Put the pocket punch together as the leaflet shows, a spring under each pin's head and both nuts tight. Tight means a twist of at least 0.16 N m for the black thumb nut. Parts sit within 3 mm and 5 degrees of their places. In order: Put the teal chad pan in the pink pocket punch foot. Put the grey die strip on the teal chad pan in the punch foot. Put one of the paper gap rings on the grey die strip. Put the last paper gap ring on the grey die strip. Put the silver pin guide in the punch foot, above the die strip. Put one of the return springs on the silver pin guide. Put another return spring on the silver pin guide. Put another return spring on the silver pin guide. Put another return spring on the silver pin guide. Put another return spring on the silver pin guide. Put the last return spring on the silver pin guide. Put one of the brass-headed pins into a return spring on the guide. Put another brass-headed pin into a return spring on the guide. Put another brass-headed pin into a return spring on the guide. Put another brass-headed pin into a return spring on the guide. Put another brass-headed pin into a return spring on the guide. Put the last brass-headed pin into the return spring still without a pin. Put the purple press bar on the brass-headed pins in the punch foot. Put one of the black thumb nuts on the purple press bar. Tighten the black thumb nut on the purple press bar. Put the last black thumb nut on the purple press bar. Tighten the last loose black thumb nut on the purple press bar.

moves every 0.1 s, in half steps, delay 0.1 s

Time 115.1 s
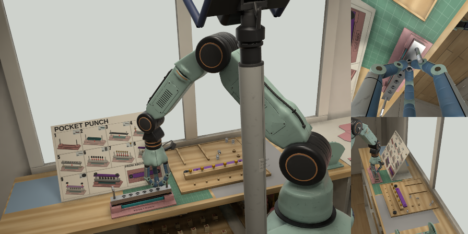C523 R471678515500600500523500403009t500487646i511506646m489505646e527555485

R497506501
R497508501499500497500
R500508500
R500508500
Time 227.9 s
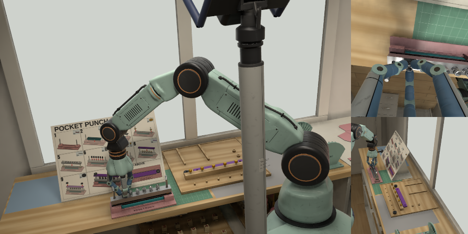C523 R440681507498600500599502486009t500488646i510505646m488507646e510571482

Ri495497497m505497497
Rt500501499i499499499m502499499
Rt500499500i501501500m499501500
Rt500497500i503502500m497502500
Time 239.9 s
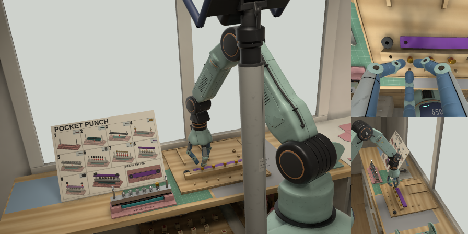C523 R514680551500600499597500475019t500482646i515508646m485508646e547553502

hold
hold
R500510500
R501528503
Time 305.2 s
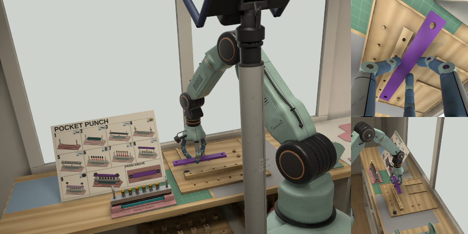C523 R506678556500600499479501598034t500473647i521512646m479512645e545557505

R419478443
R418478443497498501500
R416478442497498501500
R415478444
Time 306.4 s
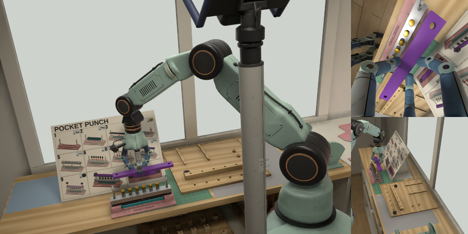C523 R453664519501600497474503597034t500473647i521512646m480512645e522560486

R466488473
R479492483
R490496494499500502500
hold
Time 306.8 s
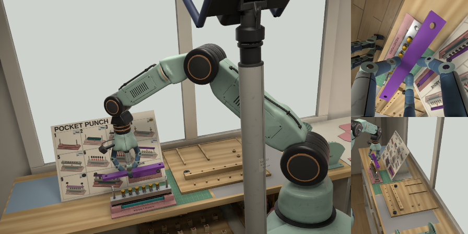C523 R446661514501600497473503596034t500473647i521512646m480512645e518562483

hold
hold
R511504494i493496497m506496498
R529512486
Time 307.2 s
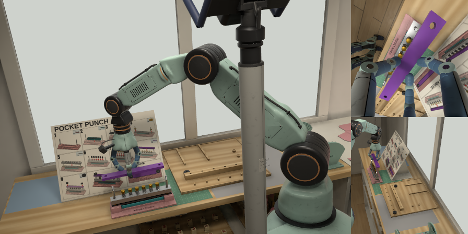C523 R446662514500600497473503596034t500473647i521512646m480512645e518562484

R534518486500502500500
R518522492
R503522497
R498520499
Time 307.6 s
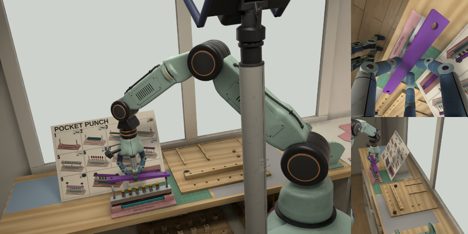C523 R452666512500600497474503597029t500474646i517513645m484512645e520560483

R499512502
hold
hold
hold
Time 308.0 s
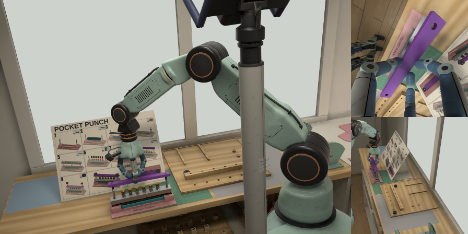C523 R451668512500600497474503597028t500475646i516512644m484512645e519561483

hold
R501500498512500503500
R502498496526500504500
R500494489533500505500
R501492487530500506500
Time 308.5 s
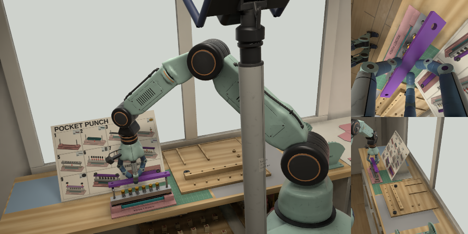C523 R451668512498600510474490596028t500475646i516512644m484512645e520558480

R499496491518500503500
R499502497
R500508500
R500508500
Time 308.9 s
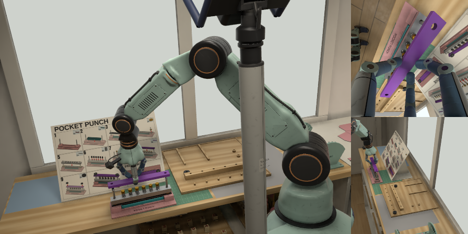C523 R451668510497598521475479594028t500475646i516512644m484512645e521556476

R500508500
R500508500
hold
hold
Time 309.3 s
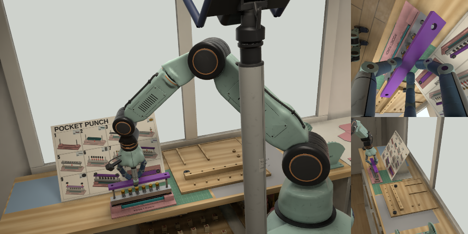C523 R451669510497598520474479594028t500475646i516512644m484512645e520557476

hold
R500506500
R500518500
R500524500
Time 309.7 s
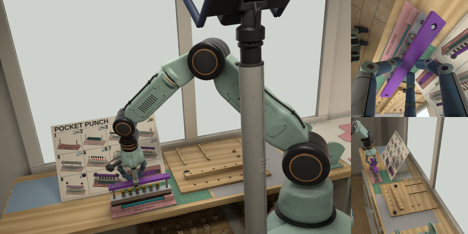C523 R451671510497598520474479594028t500475646i516512644m484512645e520557476

R500518500
R500512500
hold
R500510500
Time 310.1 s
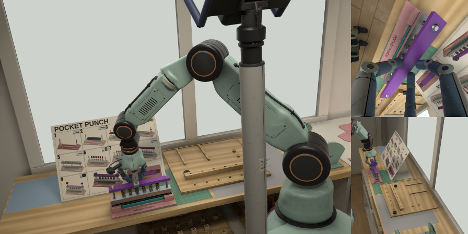C523 R451673510496598521474479594028t500476645i516513644m484513645e519558477

hold
hold
hold
Rt500507498i498495498m503495498
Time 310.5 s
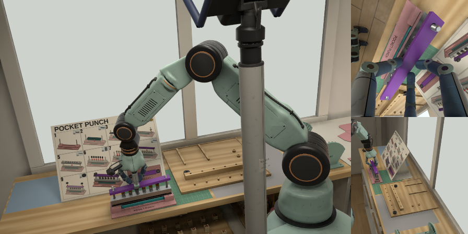C523 R451674510497598520474479594028t500475646i516513644m484513645e518559477

Rt500505499i499496499m501496499
Rt500499500i505499501m495499501
Rt500494501i511503502m489503502
Rt500492500i513503502m488504502
R500502500t500493500i510504501m488504501
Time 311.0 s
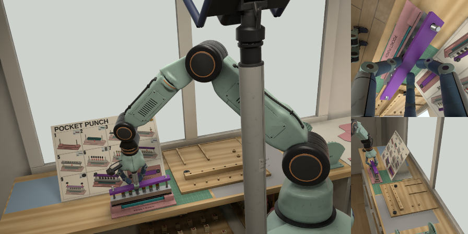C523 R451674510497598520474479594033t500473646i520513645m481513645e518559477

Rt500497500i505502501m493502501
Ri501501500m498501500
Rm501500500
R500498500
hold
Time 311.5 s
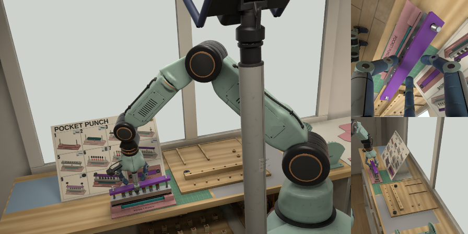C523 R451674510497598520475479594051t500467646i529517646m470517647e518559477

R501482503500494500500
R503460503499486497500
R517454518495468491500
R536464539492448488500
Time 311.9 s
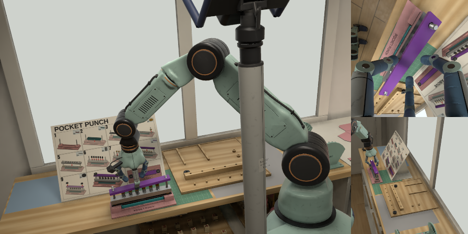C523 R452670511496598520470480593050t500467646i528517646m471517647e520557476

R533480535493454491500
R515492517495478496500
R503498503
hold
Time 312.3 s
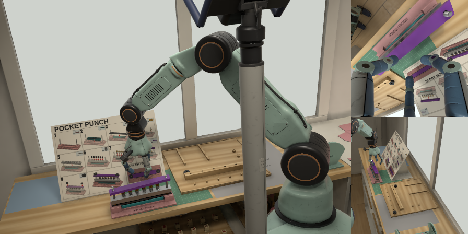C523 R458664517497599514443487581050t500467646i528517646m471517647e525554480

Rt500501500m501499500
R514506514499482497500t500503499i496497499m505497499
R536516539494454493500t500513496i483490494m517490494
R553520556490436492500t500505499i494496498m507496498
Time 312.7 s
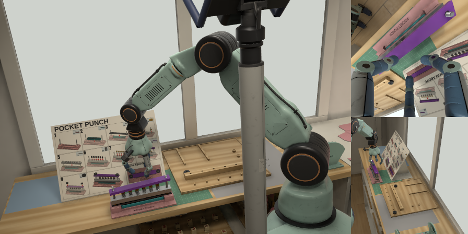C523 R459665518498599514438488578048t500468646i528516646m473516646e526554480

R559522561489432491500t500514496i484491493m516491493
R558522560488432493500t500495502i507504503m493504503
R554524559487430495500t500494503m491505504
R559526563491448496500
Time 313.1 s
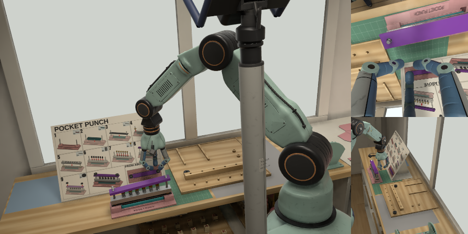C523 R471669530499600504408497539020t500479643i515508642m486508642e530555489

R571528570496474498500t500497501
R574528573i502501501
R572528573
R560530564
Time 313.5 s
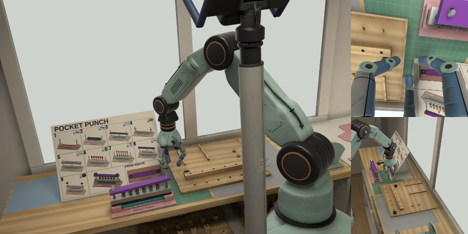C523 R486675545499600499401499516041t500471647i525514646m475514647e535557499

R549534550
R534536533
R520536519
R507526509
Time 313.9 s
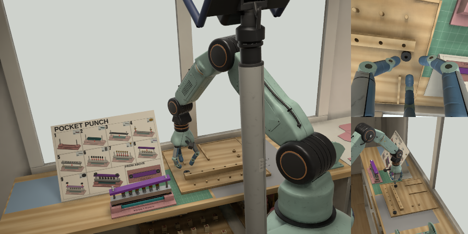C523 R497683556499600499401500516042t500471647i525515647m475514647e538561506

R501510503
hold
hold
hold
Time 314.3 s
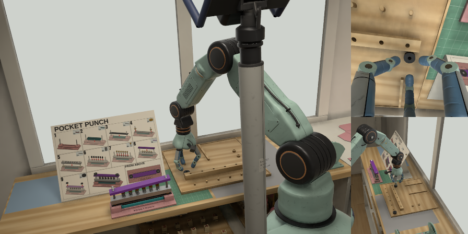C523 R498686557500600500401500516042t500471647i525515647m475514647e537563508

hold
R500506500
R502516501501498498500
R502522501
R500526500
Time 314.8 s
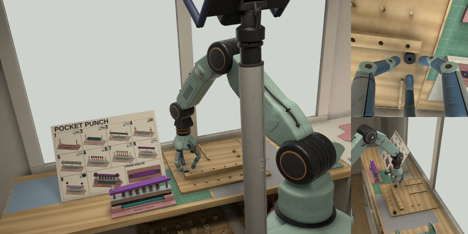C523 R498688557500600500401500515042t500471647i525515647m475514647e537564509

R500524500
R500518500
R500512500
hold
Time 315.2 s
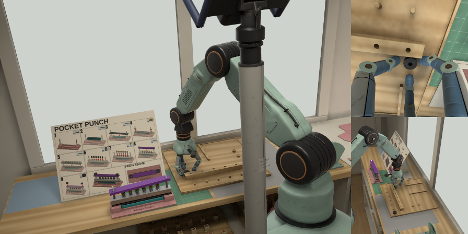C523 R498693557501600500401501515042t500471647i525515647m475514647e535567510

hold
Rt500501500i499499500m501499500
Rt500505500i496498500m504498500
Ri496498500
Rt500505500i495498500m504498500
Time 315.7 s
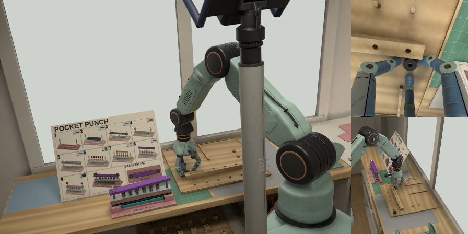C523 R498693557500600500401500515037t500474647i523513647m477513647e535567511

Rt500505500i495497500m504497500
Rt500505500i496497500m504497500
Rt500502500i500499500m504497500
Rt500499500m505498500
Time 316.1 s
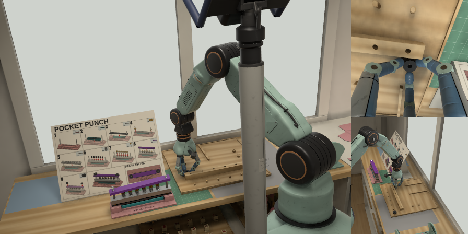C523 R498693557500600500401500515026t500479647i519511647m482510647e535567511

Rm505498500
Rm505498500
Rm505497500
Rt500504499i495498498m503498498
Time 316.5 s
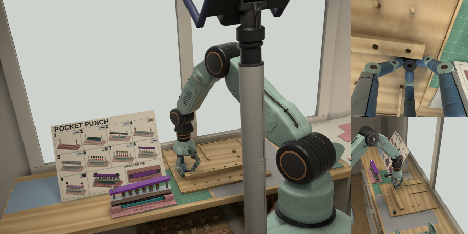C523 R498693557500600500401500515025t500478647i520511647m487508647e535567511

Rt500506498i492496497m505497496
hold
Rt500505498
Rm505497498
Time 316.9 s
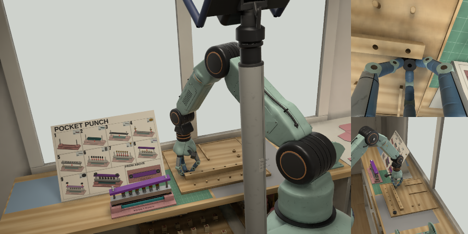C523 R498693557500600500401500515022t500479647i519511646m488507646e535567511

hold
hold
R498480499502488501500
R493458497500474500500
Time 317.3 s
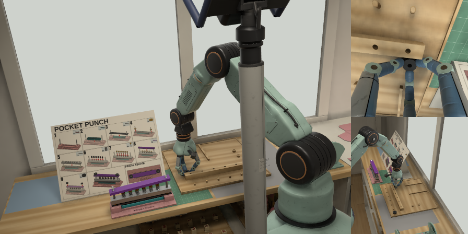C523 R498693557500600500401500514022t500479647i519511646m488507646e535567511

R483454489500454500500
R473458481500438500500
R468466474500432500500
R465470470500430500500t500506498i493494497m506497497
